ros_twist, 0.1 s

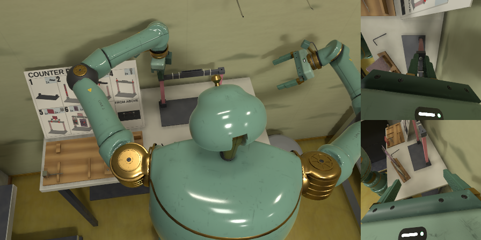R 543 -237 230, -4 82 -57, 100 5 0, 110. L 519 216 230, 0 0 -100, 100 -4 0, 14. Base. Camera -277 90 1232, 51 3 -86, 6 -100 0

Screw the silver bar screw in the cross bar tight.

right_twist: {linear: {x: 0.000, y: 0.000, z: 0.000}, angular: {x: 0.00, y: 0.00, z: 0.00}}
right_gripper: {position: 0.110}
left_twist: {linear: {x: 0.001, y: 0.004, z: -0.003}, angular: {x: 0.00, y: 0.00, z: 0.04}}
left_gripper: {position: 0.014}
cmd_vel: {linear: {x: 0.000, y: 0.000}, angular: {z: 0.00}}
